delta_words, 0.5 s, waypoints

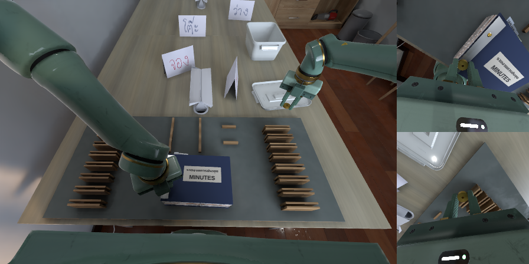R 343 463 438, 0 100 0, 83 0 -56, 23. L -99 484 135, 0 100 1, 91 0 41, 23. Base. Head 2 56. Camera 1343, 0 83 56, 100 0 0

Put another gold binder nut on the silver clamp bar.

R down 1 near 1 close 23 L right 2 down 1 near 1 cw 61 close 5 B500500500
